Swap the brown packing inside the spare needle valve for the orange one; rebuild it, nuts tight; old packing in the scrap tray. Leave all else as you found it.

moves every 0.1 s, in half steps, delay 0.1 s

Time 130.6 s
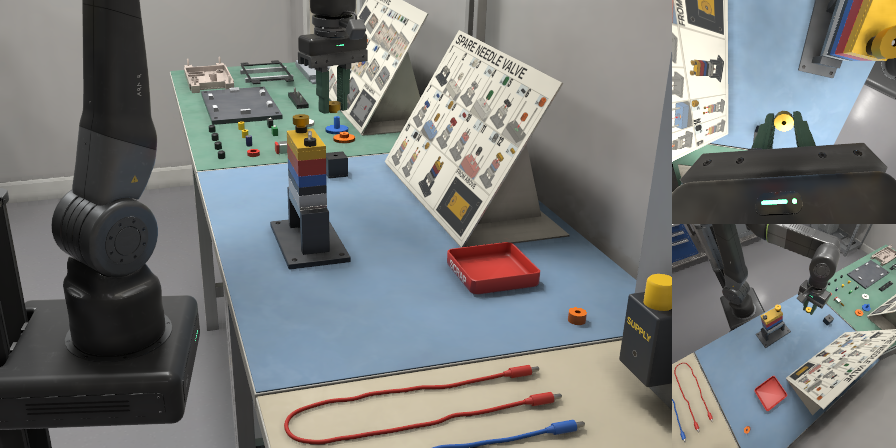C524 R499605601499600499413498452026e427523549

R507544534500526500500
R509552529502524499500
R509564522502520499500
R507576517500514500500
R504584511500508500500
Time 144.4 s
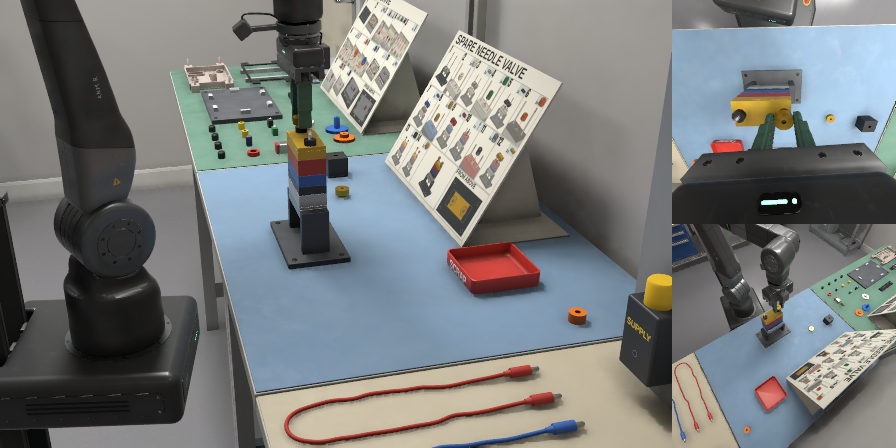C524 R486600569500600500467500595026e406521528

R500498500500468500500
R500498500500468500500
R499498498500468500500
R499498498500468500500
R499498498500470500500
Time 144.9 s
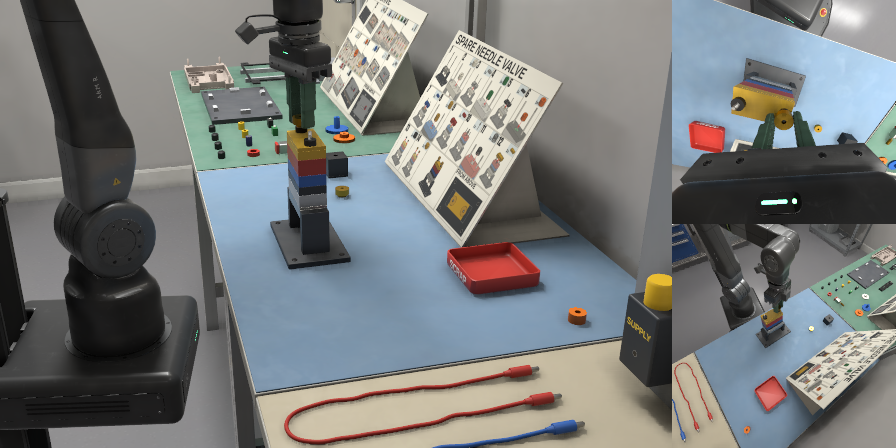C524 R486600569500600500441500581026e405521528

R499498498500470500500
R499498498500468500500
R499498498500468500500
R499498498500470500500
R499498498500470500500
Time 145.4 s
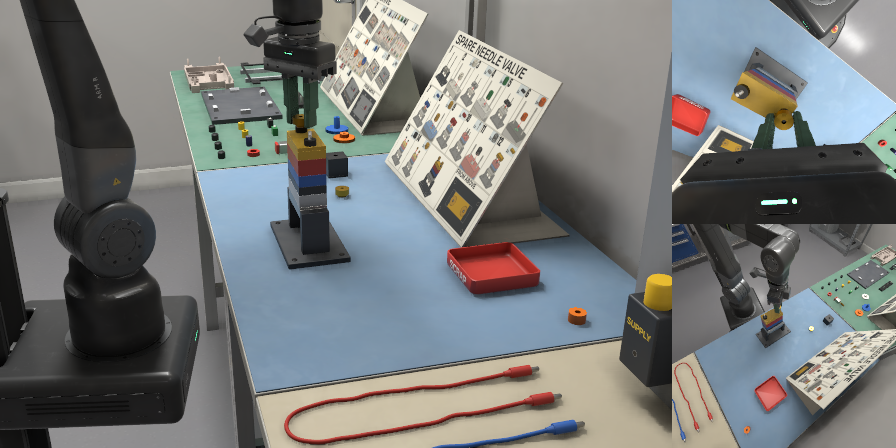C524 R486600569500600500421500561026e405521528

R499498498500470500500
R499498498500470500500
R499498498500468500500
R499498498500468500500
R499498498498476501500
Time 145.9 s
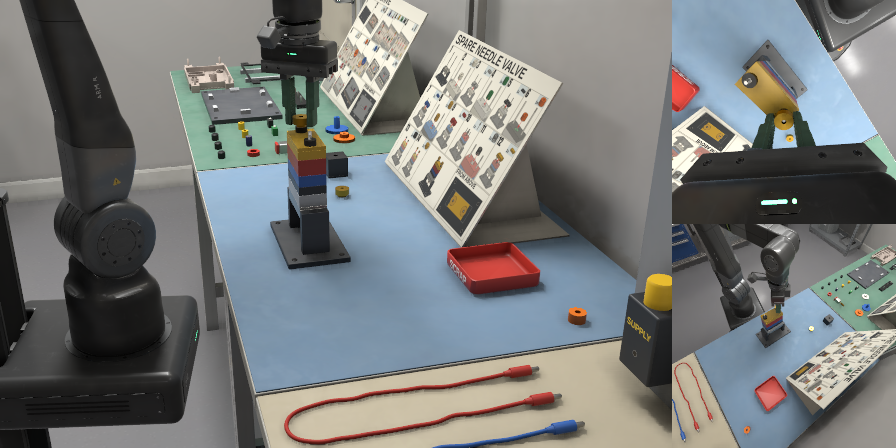C524 R486600569500600500406500535026e405521528

hold
R500498500500498500500
hold
hold
R499498498500484500500
R499498498500458500500
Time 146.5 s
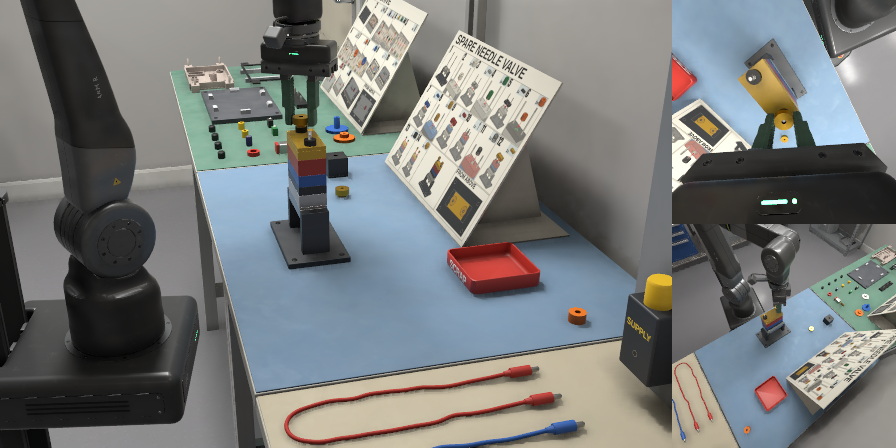C524 R486600569500600500404500527026e406521528

R499498498500438500500
R499498498500432500500
R499498498500432500500
R499498498500432500500
R499498498500432500500
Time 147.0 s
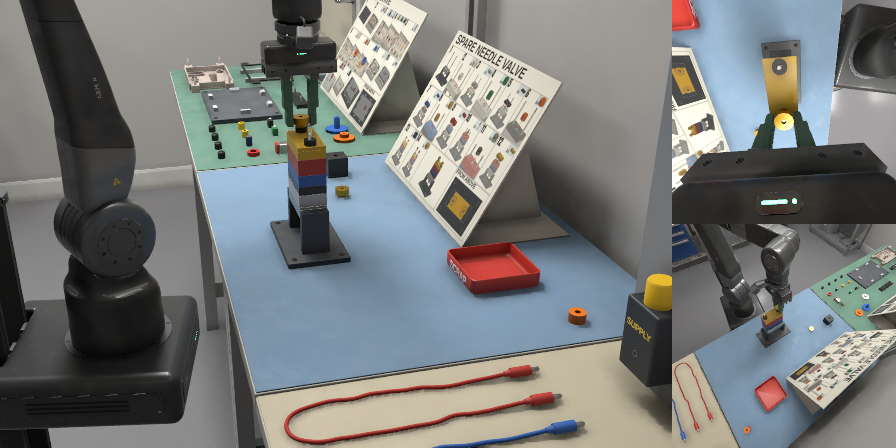C524 R485600569500600500405500470026e405521528

R499498498500432500500
R499498498500432500500
R499498498500432500500
R499498498500432500500
R499498498500432500500
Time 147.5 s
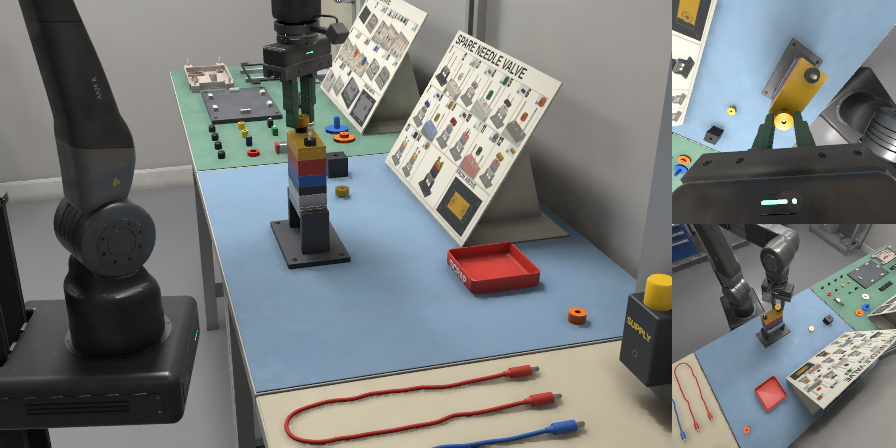C524 R485600569500600500442500419026e405521528

R499498498498434501500
R501498497498434501500
R501498497500432500500
R501498497500446500500
R502498499500474500500
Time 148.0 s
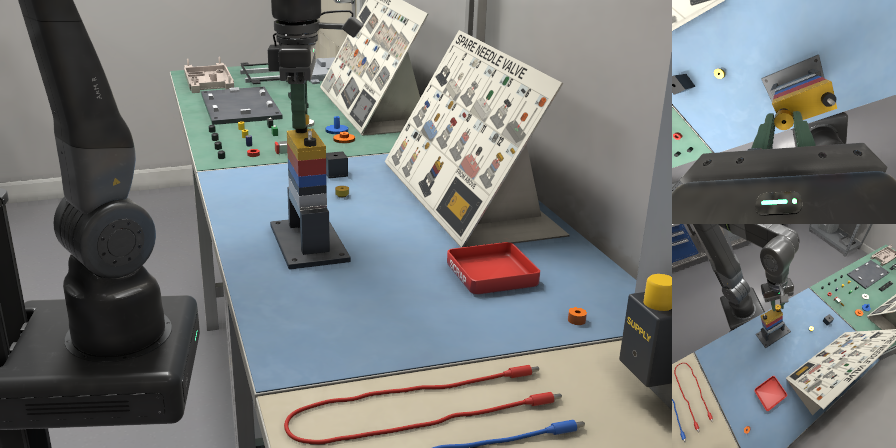C524 R485600569500600500500500400026e405521528

hold
hold
R500500500500500500500
hold
R502498499
hold
R500500500
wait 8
R502500499
hold
hold
hold
R500500500
hold
hold
hold
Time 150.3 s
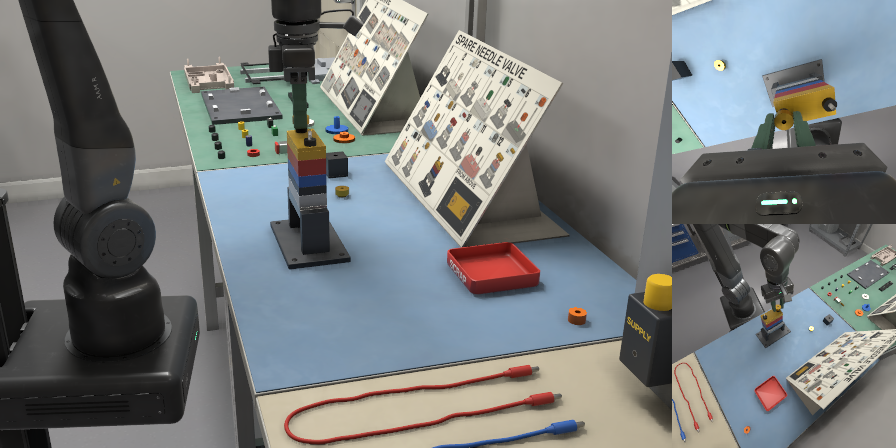C524 R485600569500600500507500400026e405521528

R500500500500500500515
hold
hold
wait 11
R500500500500512500500
R500500500500536500500
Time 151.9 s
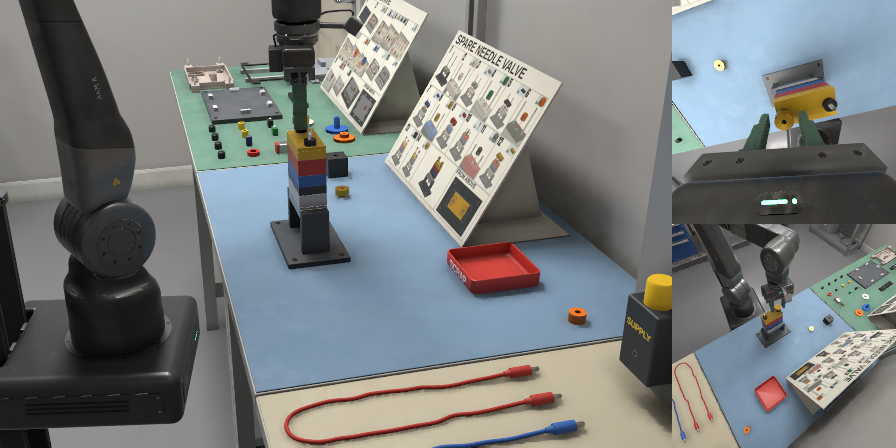C524 R485600569500600500507500400041e405521528

R502500499500554500500
R501498497500560500500
R499498498500562500500
R500500500500562500500
R500500500500562500500
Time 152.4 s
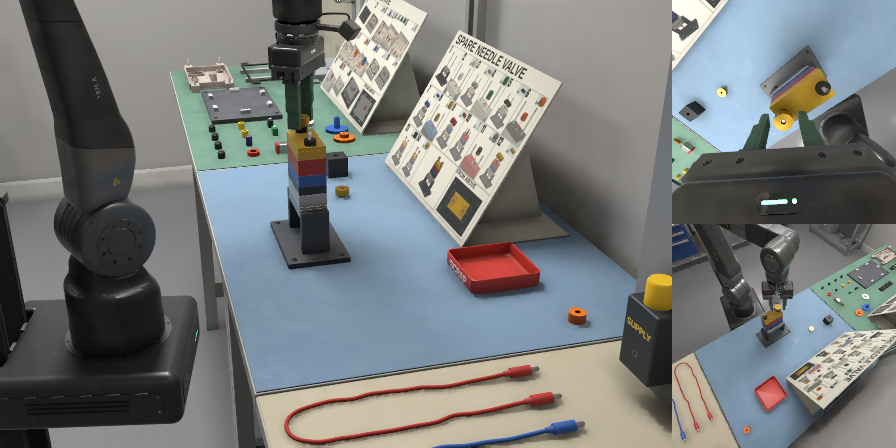C524 R485600569500600500461500408041e405521528

R502500499500562500500
R501500497500562500500
R500500500500562500500
R500500500500560500500
R500500500500560500500
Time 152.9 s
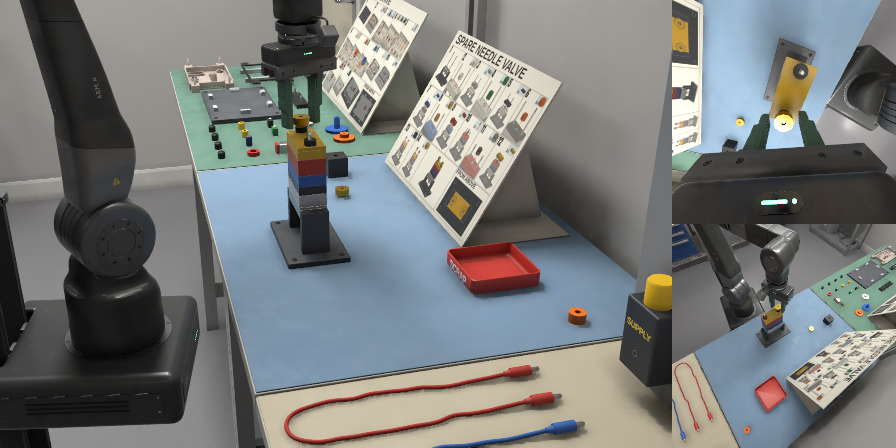C524 R485600569500600500417500445041e405521528

R500500500500562500500
R500500500500562500500
R500500500500562500500
R499498498500562500500
R499498498500560500500
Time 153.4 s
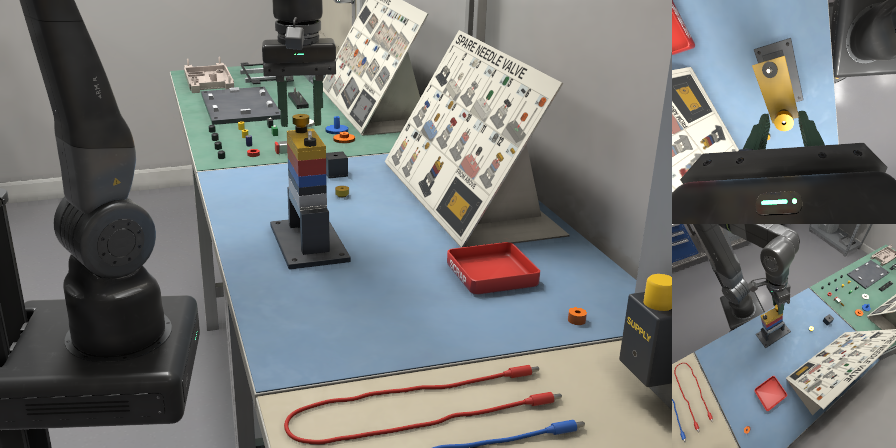C524 R485600569500600500400500500041e405521528

R500500500500560500500
R500500500500562500500
R500500500500562500500
R499500498500562500500
R500500500500562500500
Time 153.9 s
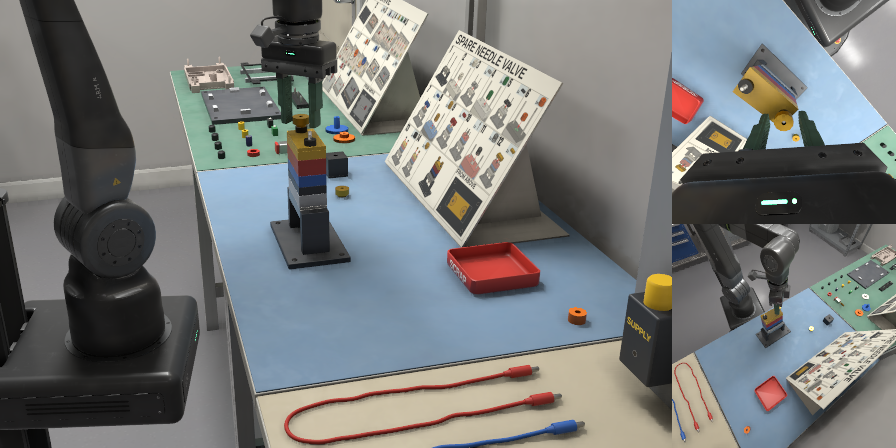C524 R485600569500600500416500554041e405521528

R500500500500562500500
R500500500500560500500
R502500499500560500500
R502498499500562500500
R500498500500562500500
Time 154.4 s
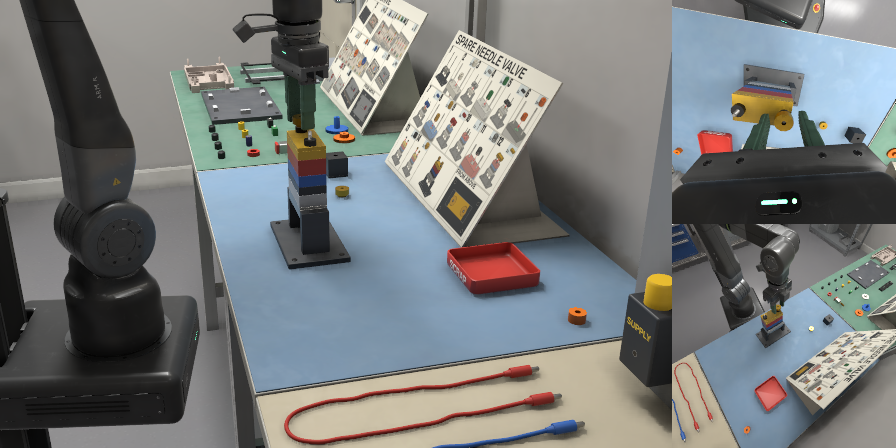C524 R485600569500600500459500591041e405521528

R499500498500550500500
R499500498500526500500
R500500500
hold
hold
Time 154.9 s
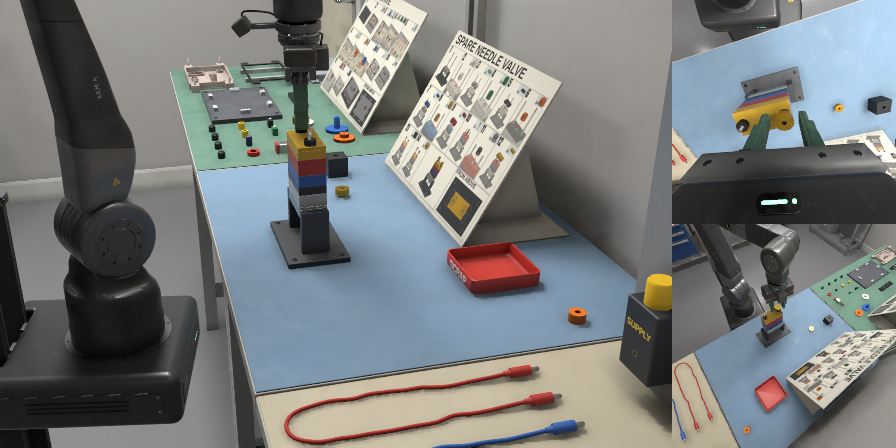C524 R485600569500600500494500600041e405521528

hold
hold
hold
R499500498500500500496
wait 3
R500500500500500500496
hold
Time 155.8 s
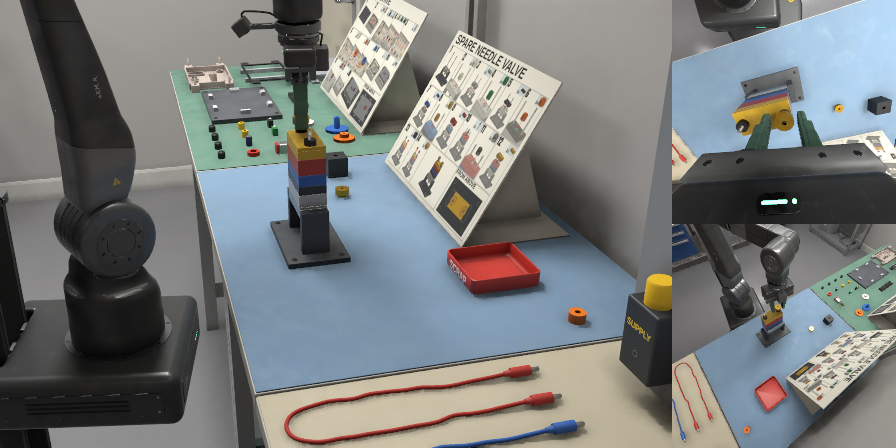C524 R485600569500600500493500600033e405521528

R500500500500500500496
hold
R500498500500500500496
hold
R500498500500500500496
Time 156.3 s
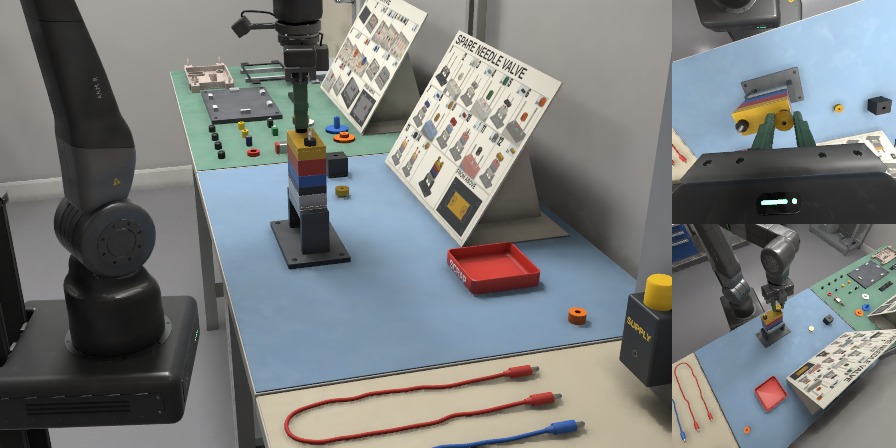C524 R485600569500600500493500600026e406521528

hold
R500498500500500500496
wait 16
R500498500500484500500
R500498500500454500500
R500498500500430500500
R500498500500420500500
R500498500500420500500
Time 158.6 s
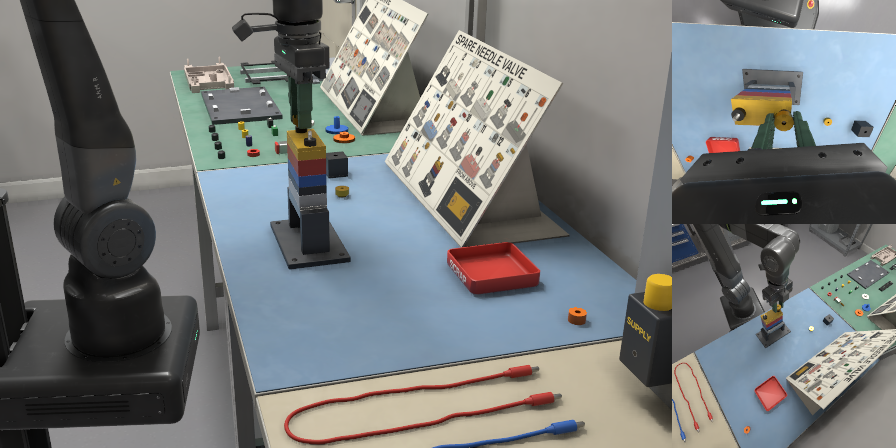C524 R485600569500600500457500590026e406521528

R500498500500420500500
R500498500500420500500
R500498500500422500500
R500498500500422500500
R500498500500420500500
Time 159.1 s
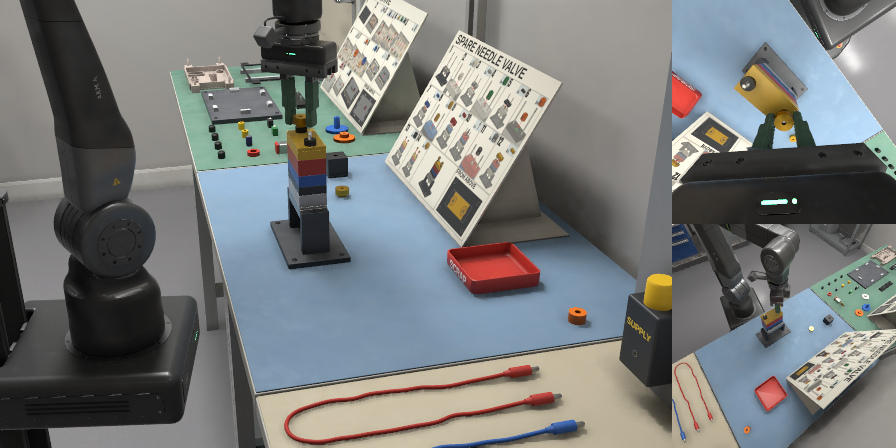C524 R485600569500600500407500537026e405521528

R499498498500420500500
R499498498500420500500
R499498498500420500500
R499498498500420500500
R499498498500422500500
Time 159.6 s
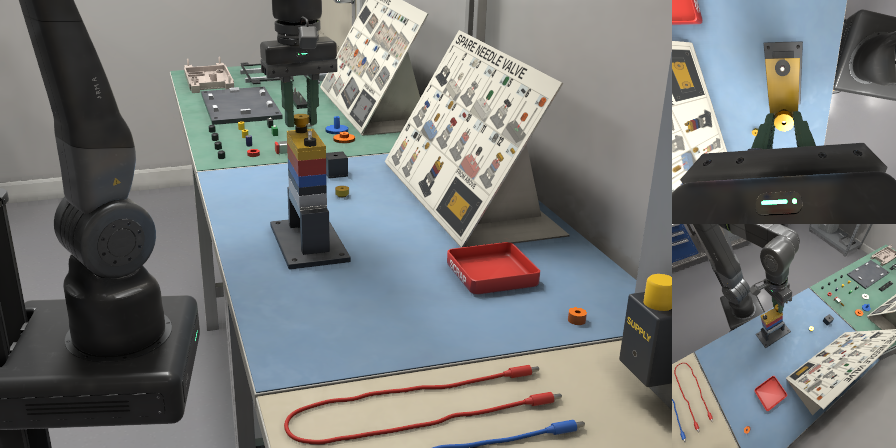C524 R486600569500600500407500463026e405521528

R499498498500422500500
R499498498500420500500
R499498498498420501500
R499498498498420501500
R499498498500420500500
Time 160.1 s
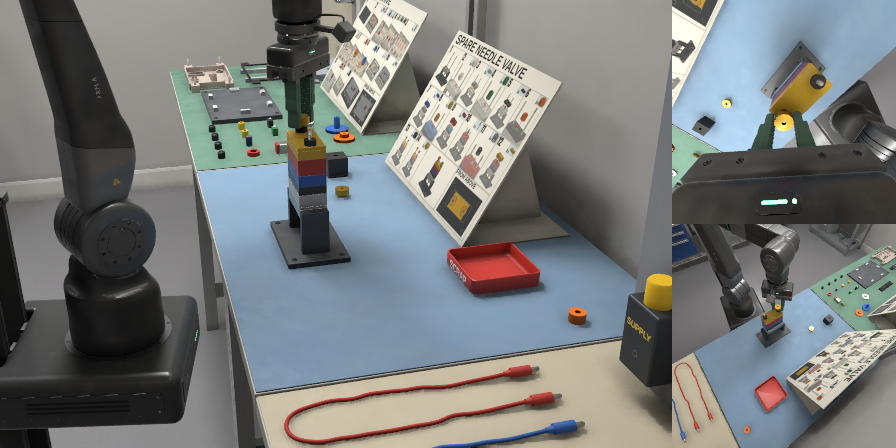C524 R486600569500600500456500410026e405521528

R500498500500420500500
R500498500500436500500
R500498500500468500500
hold
hold
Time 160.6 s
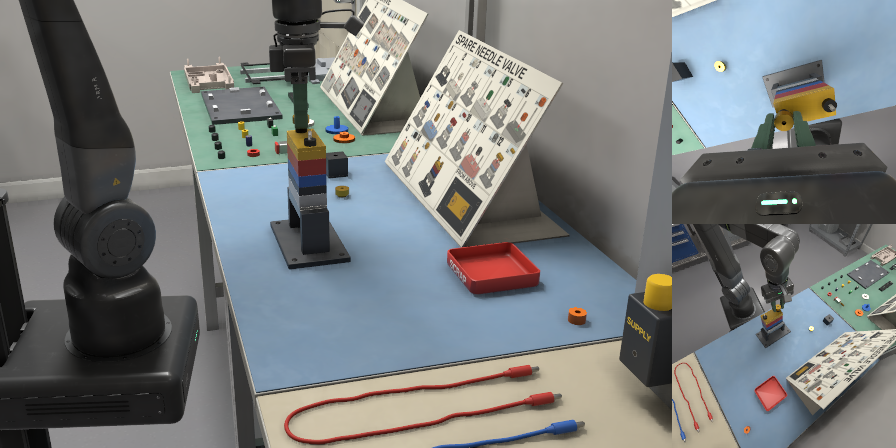C524 R486600569500600500507500400026e405521528

R500500500
hold
R500498500
hold
R500500500
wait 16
R500500500500500500515
hold
hold
hold
hold
hold
hold
hold
hold
hold
hold
hold
hold
hold
R500500500500508500500
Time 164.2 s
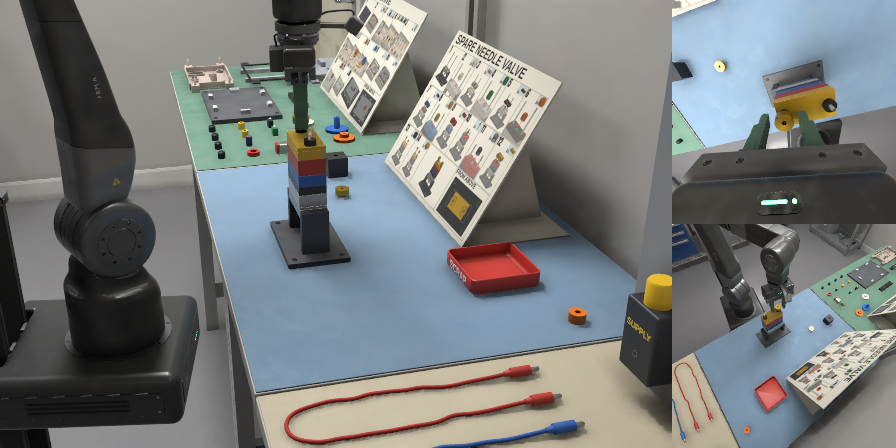C524 R486600569500600500506500400041e405521528

R500500500500530500500
R499500498500552500500
R499498498500560500500
R500498500500562500500
R500500500500562500500
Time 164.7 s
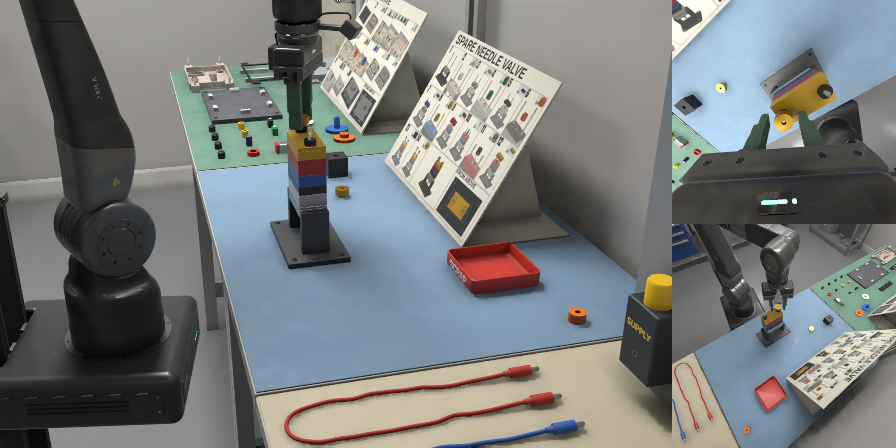C524 R486600569500600500469500405041e405521528

R500500500500562500500
R502500499500562500500
R502500499500562500500
R499500498500560500500
R499500498500560500500
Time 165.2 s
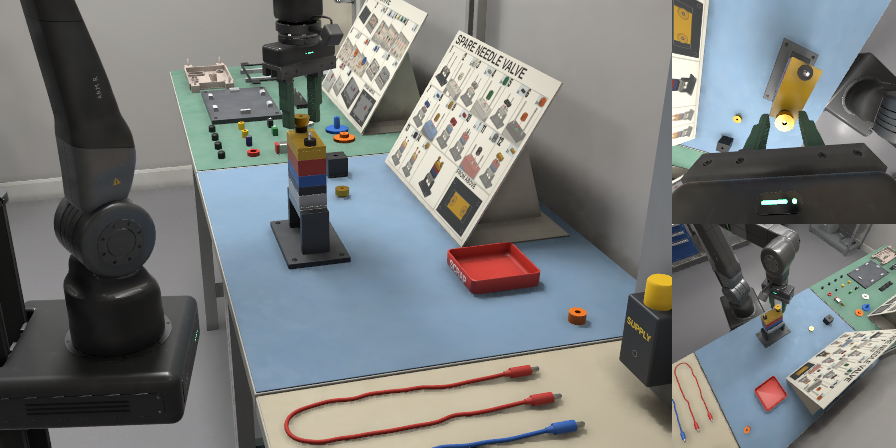C524 R486600569500600499421500438041e406521528

R500500500500562500500
R500500500500562500500
R499500498500562500500
R499500498500562500500
R500498500500562500500
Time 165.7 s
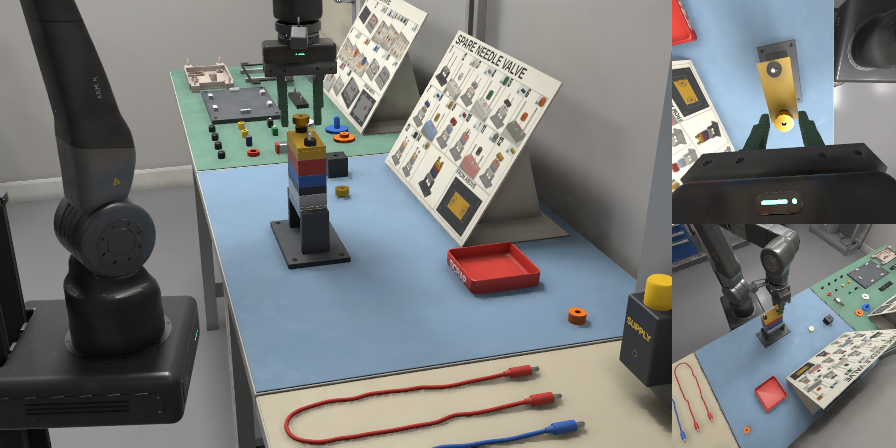C524 R486600569500600500400500492041e405521528

R498498501500560500500
R498500501500560500500
R500500500500562500500
R502500499500562500500
R502500499500562500500
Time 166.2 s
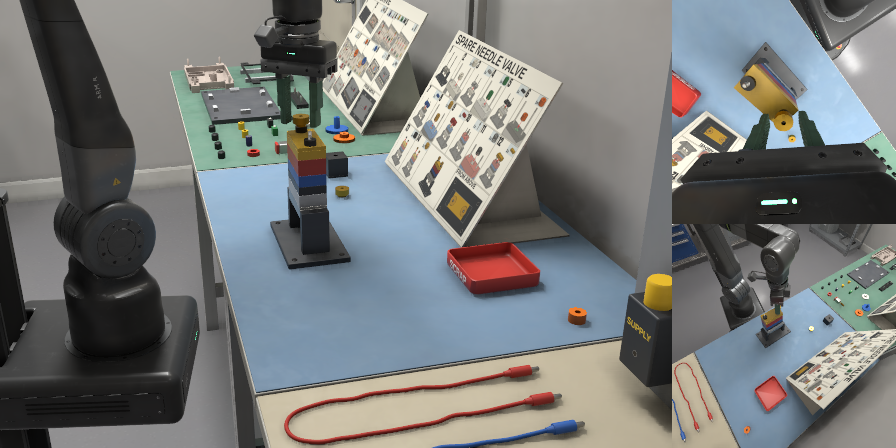C524 R485600569500600500412500548041e405521528

R500500500500562500500
R499500498500560500500
R499500498500560500500
R500500500500562500500
R500500500500562500500
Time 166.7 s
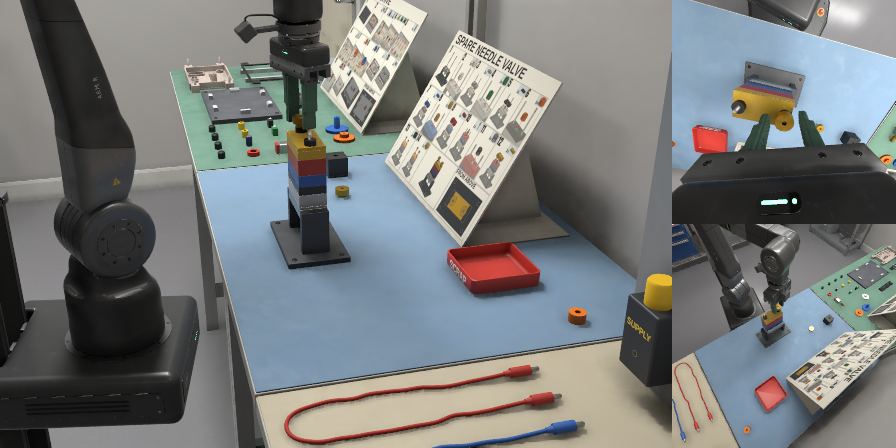C524 R485600569500600500453500588041e406521528

R500498500500562500500
R499498498500554500500
R500500500500530500500
hold
R500500500
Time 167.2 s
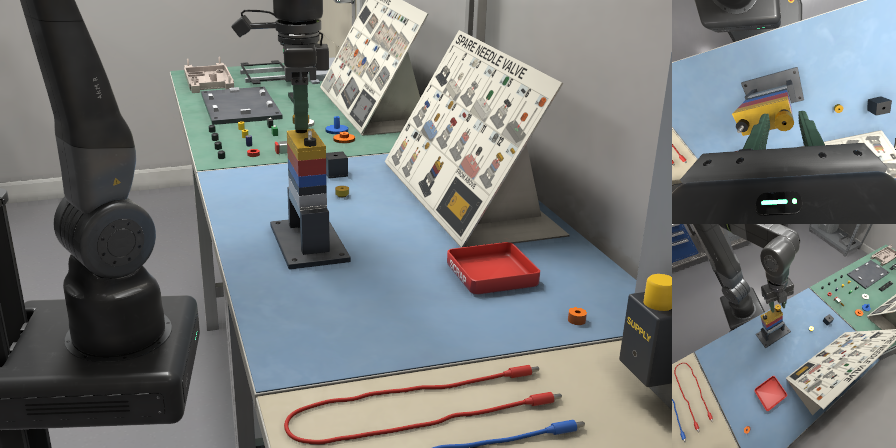C524 R485600569499600500494500600041e406521528

hold
hold
hold
hold
R499500498500500500496
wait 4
R500500500500500500496
hold
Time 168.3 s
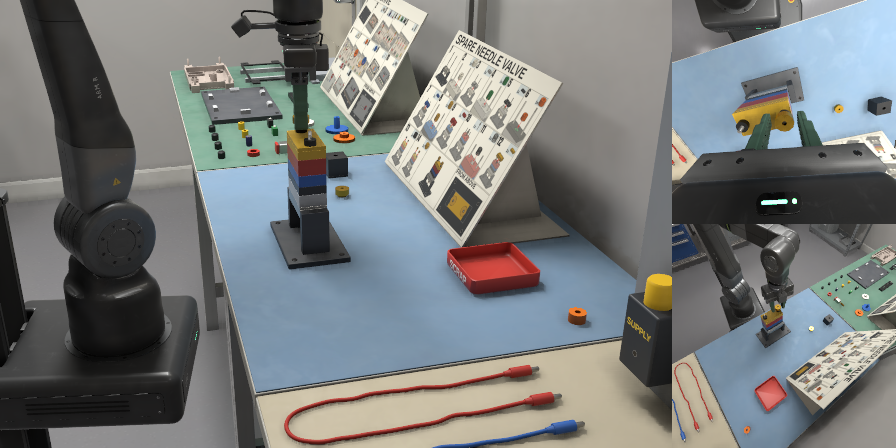C524 R485600569499600500493500600037e405521528

R500500500500500500496
hold
R500498500500500500496
hold
R500498500500500500496
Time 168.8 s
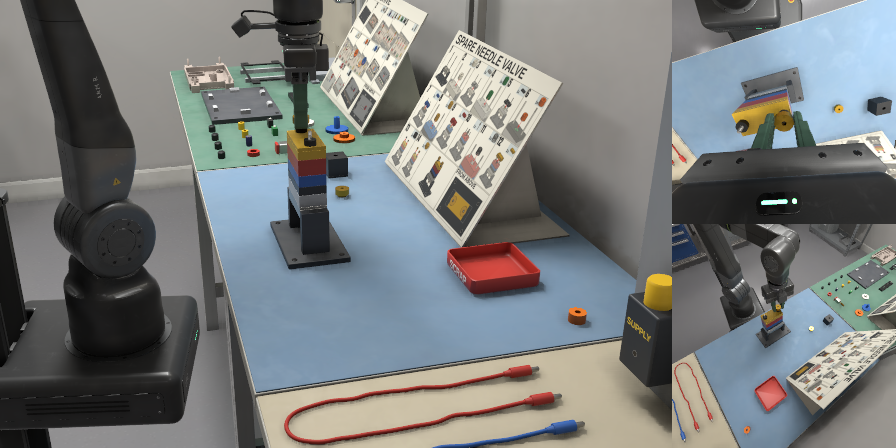C524 R485600569499600500493500600027e406521528

hold
R500498500500500500496
hold
hold
R500498500500500500505
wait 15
R500498500500490500500
R499498498500460500500
R499498498500434500500
R499498498500422500500
R500498500500420500500
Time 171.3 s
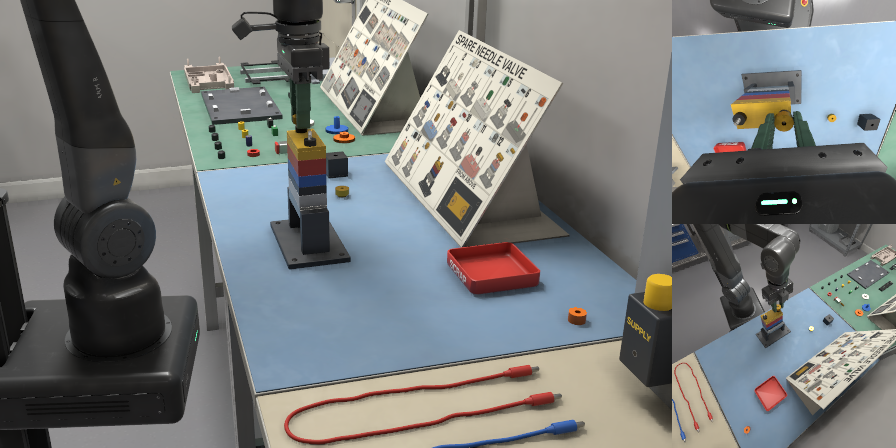C524 R485600569499600500467500594026e406521528

R500498500500420500500
R500498500500422500500
R500498500500422500500
R499498498500420500500
R499498498500420500500
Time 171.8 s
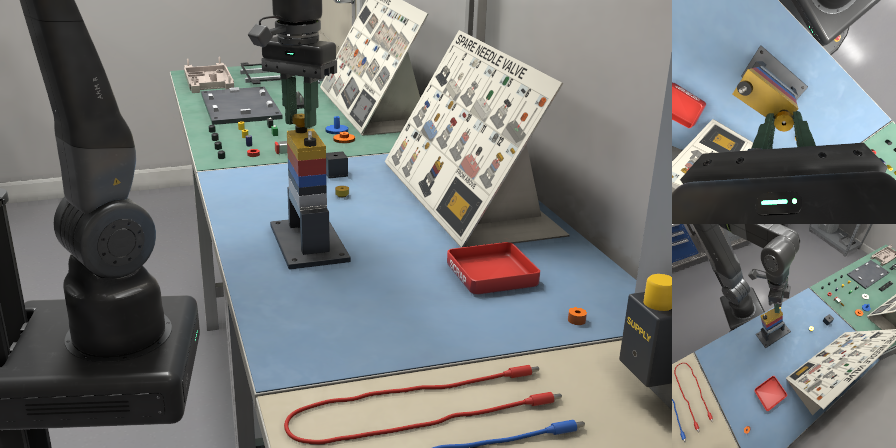C524 R485600569500600499412500547026e405521528

R499498498500420500500
R500498500500420500500
R500498500500420500500
R500498500500422500500
R500498500500422500500
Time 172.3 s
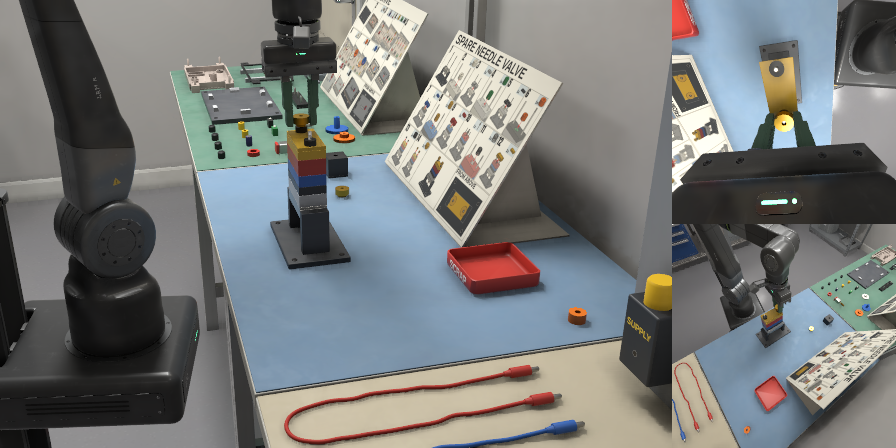C524 R486600569500600499403500474026e405521528

R499498498500420500500
R499498498500420500500
R499498498498420501500
R499498498498420501500
R500498500500420500500
